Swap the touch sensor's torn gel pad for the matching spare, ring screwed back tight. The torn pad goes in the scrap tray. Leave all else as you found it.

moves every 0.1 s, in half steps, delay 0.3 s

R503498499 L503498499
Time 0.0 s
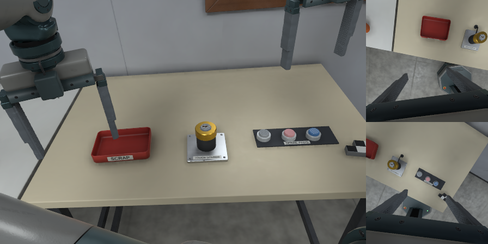C538 R567577394500600500595500532128e649531400 L444590351500600500595500532128e432507267

hold
L499496497
L495496496502498501500
L488494492504496501500
L480492489504492501500
L473490487504490499500
L467490485506490500500
L461490483508488501500e490514465
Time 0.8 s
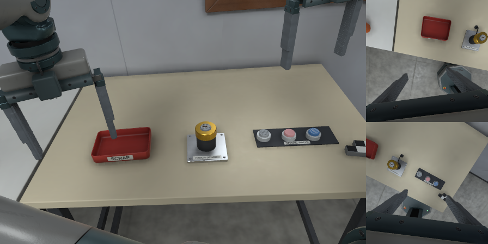C538 R567577395500600500595500532128e649531400 L443590350500600500595500533128e432508266

L457490478508486501500e490516459
L452492474509484499500e489520455
L448494473511482497500e486528451
L444496471511482497500e485534449
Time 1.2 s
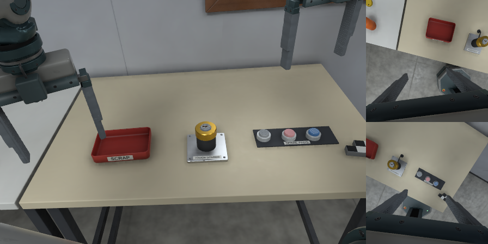C538 R567577395500600500595500532128e649531400 L438589348500600504592498538128e430510261

L443498469511480497500e486538447
L441502466511480497500e484544446
L441506466512480495500e484550446
L441512466513480494500e482558446
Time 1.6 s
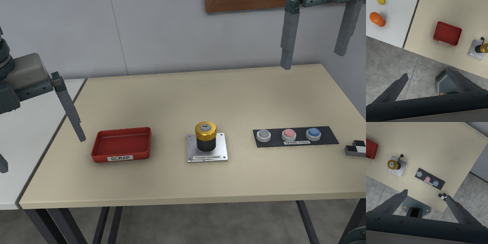C538 R567577395500600500595500532128e649531400 L429588344501599510588494547128e428515252

L443520467513480494500
L445526470513478492500
L450534473513480492500
L456540480512480489500
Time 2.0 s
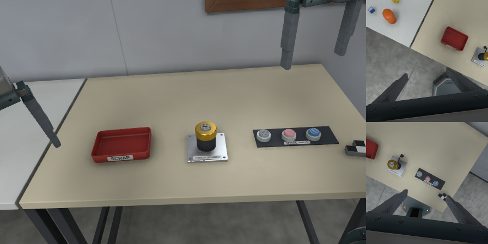C538 R567577395500600500595500532128e649531400 L419589339502598518582488556128e425523242

L462546488512482489500
L468550496513484487500e483588482
L475554505511486487500e482596490
L482558515511488487500e481596507
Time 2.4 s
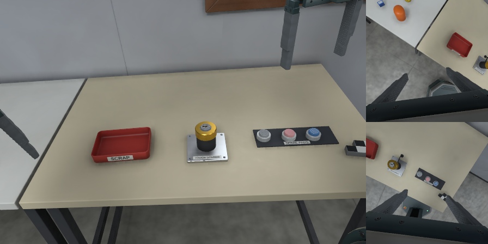C538 R567577394500600500595500532128e649531400 L410594335505597526574479564128e422537234

L491560527511490487500e480602517
L500562538510492489500e481602527
L511560552510496489500e483606541
L518558562508498488500e482606555
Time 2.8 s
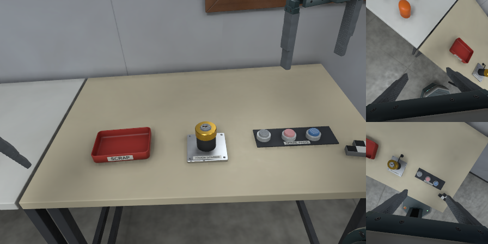C538 R567577394500600500595500532128e649531400 L405603335511594533566469568128e419552231

L527552574508500488500e485598565
L534544584507502490500e489588574
L543538594507506492500e491578587
L549530602506508494500e493568599
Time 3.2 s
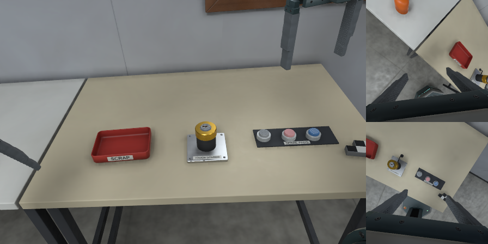C538 R567577395500600500595500532128e649531400 L405614343516591538561460568128e416568236

L556522606506510496500e497556602
L562514608504512499500e500544605
L567508606503516503500e503534608
L570504602503520505500e506522613
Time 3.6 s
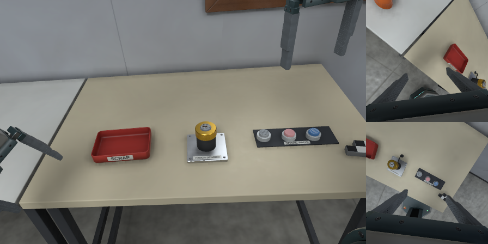C538 R567577395500600500595500532128e649531400 L411621357523588541561454565128e414581249

L571500594499524508500e509512614
L569498585497526510500e512498613
L567498574494530513500e514488612
L563496564491532514500e517480604
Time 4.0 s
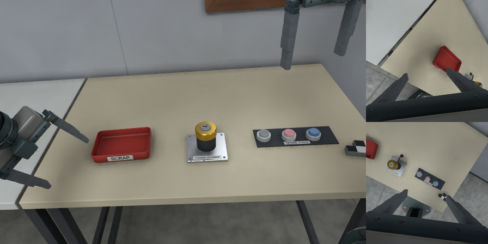C538 R567577395500600500595500532128e649531400 L421623375526588540566453559128e415587267

L558496554491536516500e518472600
L552494546490536518500e520466595
L545492537488536519500e521460585
L538488531487536521500e524458583
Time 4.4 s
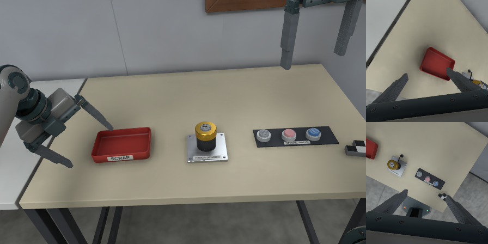C538 R567577395500600500595500532128e649531400 L432624388527591533577459549128e417586284

L532484525487534521500e524452577
L527480521487532521500e524450569
L522476517488528519500e525452565
L517474514488526519500e525454559
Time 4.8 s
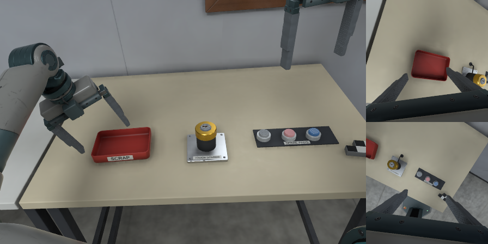C538 R567577395500600500595500532128e649531400 L439623395523595522589471534128e420580298

L513474513490524518500e523456554
Re496504501 L509474511490522518500e523456547
L506474508491520516500e523458541
L504474506491516514500e523462541
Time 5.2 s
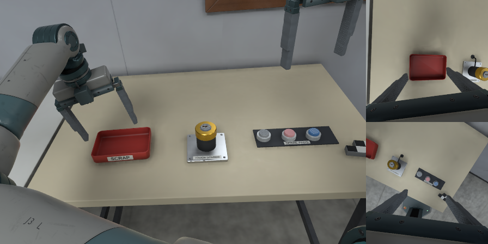C538 R567577395500600500595500532128e649531400 L443620399515598511597483519128e423572308

L503476505494514513500e518468529
L503478505494512511500e518472529
L501480503494510511500e517476526
L502484501e514484523
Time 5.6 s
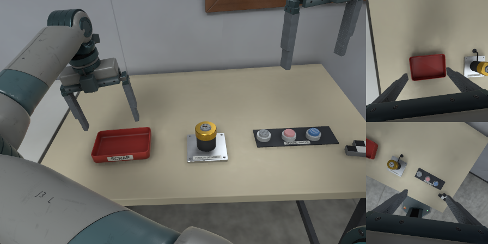C538 R567577395500600500595500532128e649531400 L444616401507600504599493508128e427565315

L502488501496504505500e512486516
L501492498499502504500e507490511
Le504496506
hold
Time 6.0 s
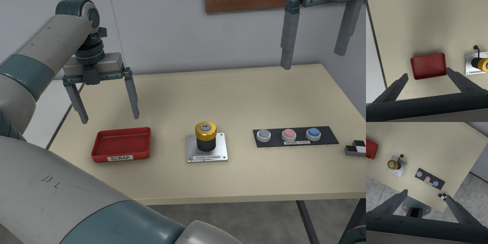C538 R567577395500600500595500532128e649531400 L444613401502600501600498502128e429560318

hold
hold
hold
hold
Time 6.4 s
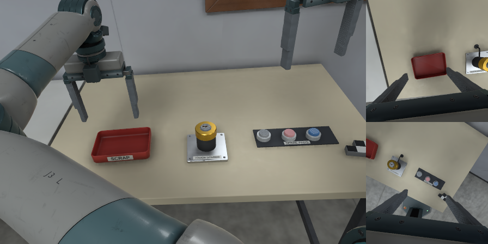C538 R567577395500600500595500532128e649531400 L444613401500600500600500501128e429559318

L503496497
hold
hold
L503496499
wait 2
R496502499500546500494
R485508500500594500488
R470516501500632500500e480470491
R454524500500644500494e465466491
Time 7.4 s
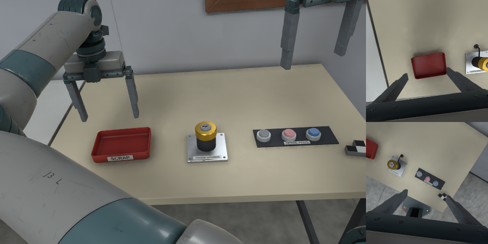C538 R567577395500600500595500531126e649531400 L444612401500600500600500502128e429559318

R437532501500648500500
R423540503502648501494
R415544504501648503500
R412548505501648503494e418480493
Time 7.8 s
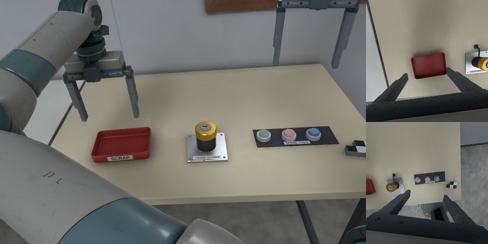C538 R561580395501600500593499463110e646527399 L444612401500600500600500502128e429559318

R410548505501648503500
R411548503501648503494
R411546503501648503500
R410546505501648503494e404486479
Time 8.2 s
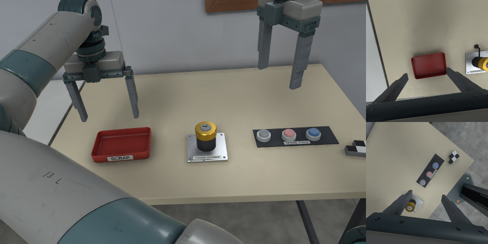C538 R547588396500600499534499406098e634523398 L444612401500600500600500502128e429559318

R410546505502648501500
R410548505502648501496
R410548505502648501500
R412548505501648503500
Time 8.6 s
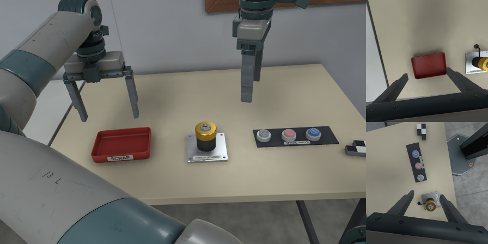C538 R532596397500600499453500412086e619520395 L444612401500600500600500501128e429559318

R415550504501648503500
R421554504501648503500
R439558501502648501500e413508464
R458558501502648501500
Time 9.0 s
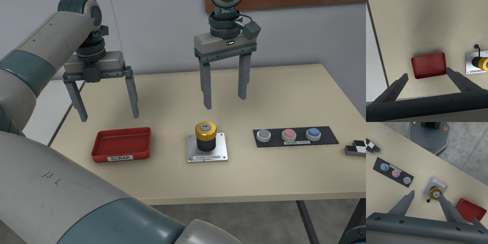C538 R517604398501600500403500477082e602519391 L444612401500600500600500502128e429559318

R477548501502648501500
R492534499501642503500
R498518499501602503500
hold
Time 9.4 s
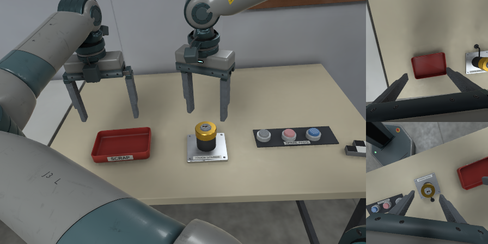C538 R507614398501600500418501557082e588520385 L443612401500600500600500502128e429559318

R503502499500520500500
hold
hold
hold
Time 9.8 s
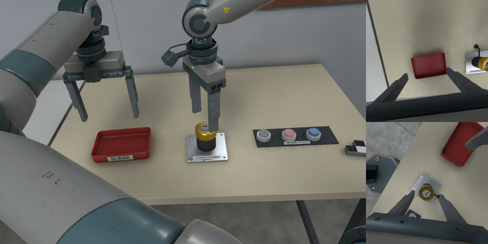C538 R506618398500600500459500591082e584517381 L444612401500600500600500501128e429559318

R503510497500512500500
R505526497500524500495
R506550496500532500500
R505566497500536500495
R503564497500536500500
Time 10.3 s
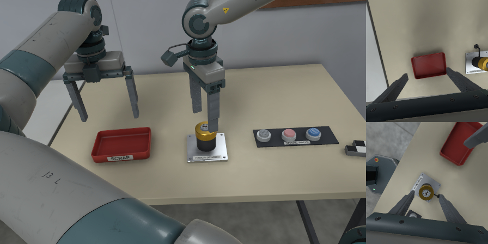C538 R506618398500600500461500592082e584517381 L444612401500600500600500501128e429559318

R503550499500534500500
R503528499501524503500
R503512499501514503500
hold
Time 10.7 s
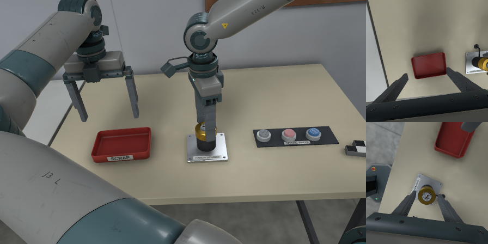C538 R506627398500600500480500598072e581521381 L444612401500600500600500502128e429559318

R503498499500502500460
R503498499500500500460
R503498499500500500460
R502498501500500500490
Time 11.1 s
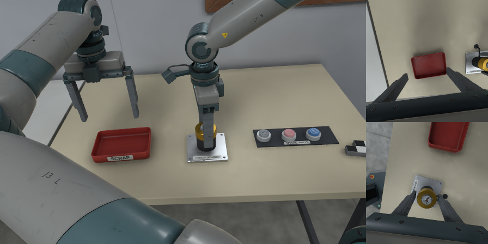C538 R506631398499600500491500600072e580521381 L444612401500600500600500501128e429559318

R502498501500500500490
R502498501500500500490
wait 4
R503498499500452500500
R503498499500406500500
R503498499500368500500
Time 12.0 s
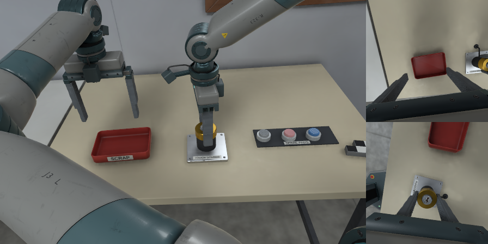C538 R507631398500600500491500600058e579521381 L444612401500600500600500502128e429559318

R503498499500356500500
R503498499500352500500
R503498499500352500500
R503498499500352500500
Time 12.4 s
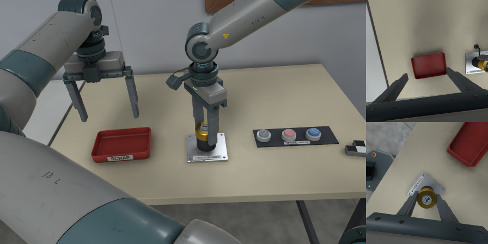C538 R507631398500600500445500583058e581524384 L444612401500600500600500501128e429559319

R503498499500354500500
R503498499500354500500
R503498499500354500500
R503498499500352500500e509538518
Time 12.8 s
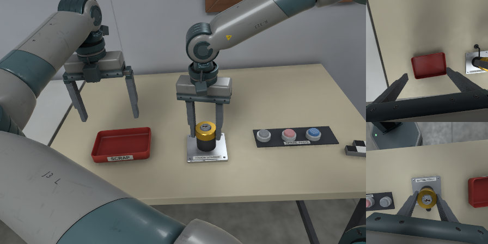C538 R506631398500600501401500515057e585531389 L444612401500600500600500501128e429559318

R503498499500352500500
R503498499500352500500
R504498499500352500500
R504498499500352500500
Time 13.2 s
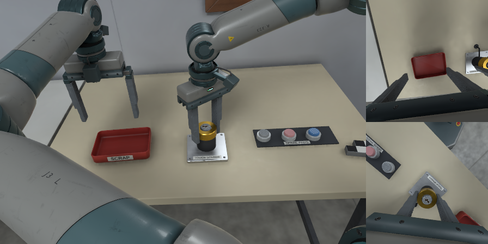C538 R506631398500600500422500437057e588537393 L444612401500600500600500501128e429559318

R504498499501352498500
R504498499501354498500e500528506
R504498499500354500500
R504498499500354500500
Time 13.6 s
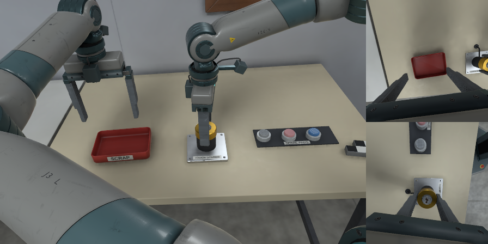C538 R506631398499600500495500400057e590542395 L443612401500600500600500502128e429559318

R504498499502352501500
R504498501502352501500
R504498501502352501500
R504498501502352501500
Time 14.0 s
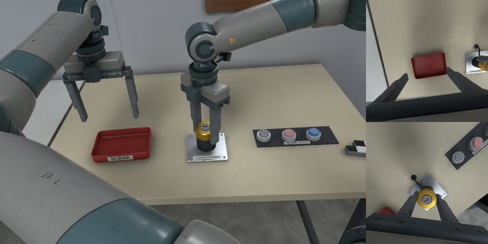C538 R506631398500600500570500429057e591547397 L443612401500600500600500502128e429559318

R504498501502352501500e499522504
R502498501502352501500
R502498501502354501500
R502498501500354500500
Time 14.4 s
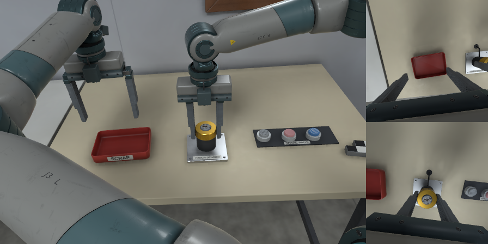C538 R506631398500600500600500505057e591551398 L444612401500600500600500502128e429559318

R502498501500360500500
R502498501500398500500
R502498501500444500510
hold
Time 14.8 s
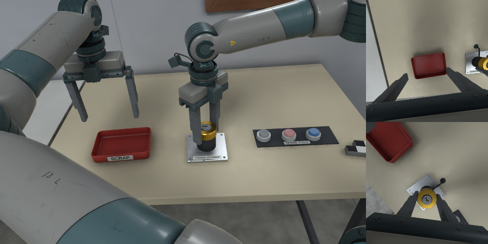C538 R507631398500600500564500577057e591554398 L444612401500600500600500501128e429559318

R503498499
hold
hold
hold
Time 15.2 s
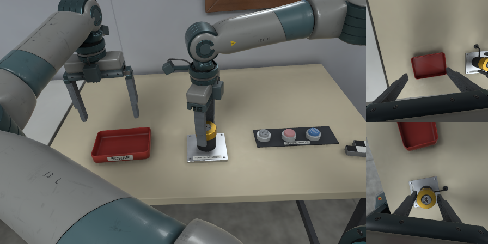C538 R507631398500600500534500594067e592555399 L444612401500600500600500501128e429559318

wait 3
R505496497
hold
R505496497
hold
hold
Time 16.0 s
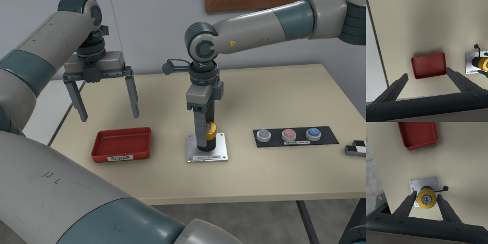C538 R507631398500600500534500594067e592555399 L444612401500600500600500502128e429559318

R503498499500544500500e497492497
R503498499500588500500
R503498499500624500500
R501498498499636502500
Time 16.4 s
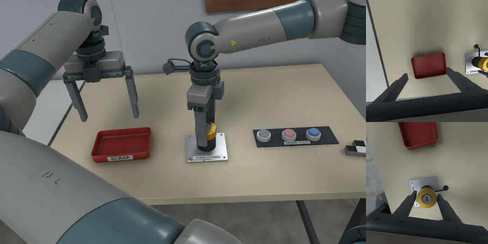C538 R507631398500600500534500594067e592555399 L444612401500600500600500502128e429559318

R501498498499640502500
R503500499500642500500
R503498499500642500500e492482493
R501498498500642500500
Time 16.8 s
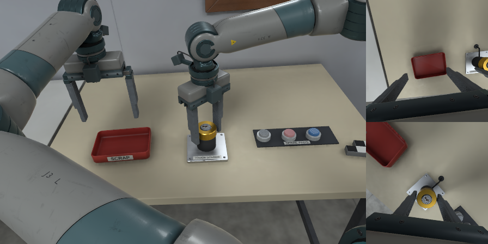C538 R507631398500600500585500553067e592553398 L444612401500600500600500501128e429559318

R503498499500642500500
R503498499499642502500
R503498499500642500500
R503496499500642500500
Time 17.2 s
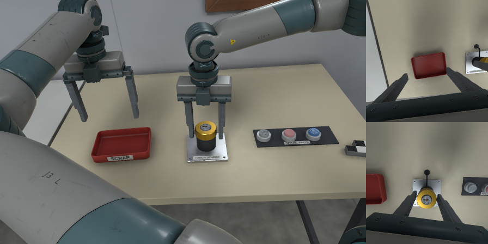C538 R507631398500600500597500476067e591550397 L444612401500600500600500502128e429559318

R503498499500642500500e490478491
R503498499500642500500
R503498499502640501500
R503496499502640501500
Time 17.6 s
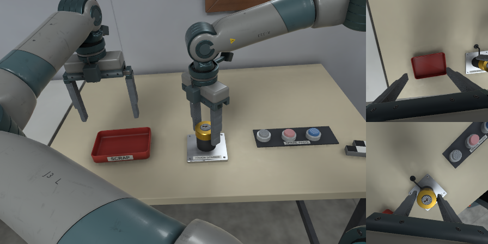C538 R507631398500600500550500413067e590547397 L444612401500600500600500501128e429559318

R503498499500640500500
R503496499499642502500e487474487
R503498499499642502500
R503498499500642500500
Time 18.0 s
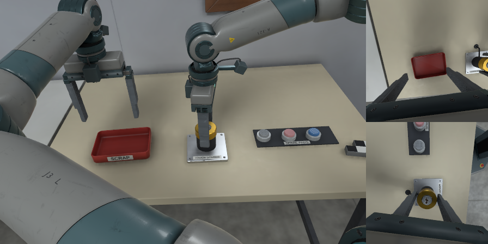C538 R507631398500600500472500404067e589542395 L444612401500600500600500501128e429559318

R503498499500642500500
R503498499500642500500
R503496499502642501500
R503498499500642500500e479466474
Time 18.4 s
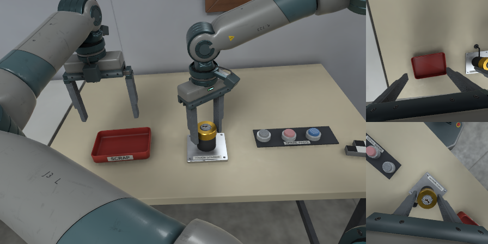C538 R507631398500600500412500453067e588537393 L444612401500600500600500502128e429559318

R503496499500640500500
R503498499500640500500
R503496499500640500500
R503498499500634500500
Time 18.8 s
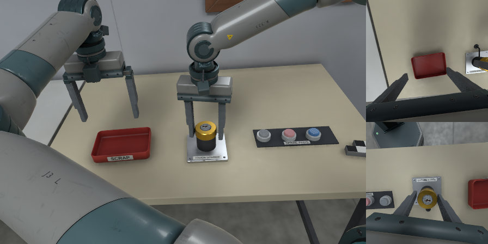C538 R507631398500600500405500531067e586531390 L444612401500600500600500502128e429559318

R503498499500598500500
hold
R503498499500520500500
R503498499500504500460
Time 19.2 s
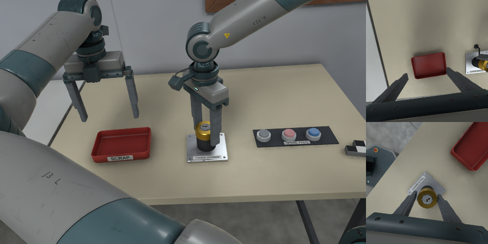C538 R507631398500600500454500589067e582525385 L444612401500600500600500502128e429559318

R503498499500500500460
R503498499500500500460
R503498499500500500490
R503498499500500500490
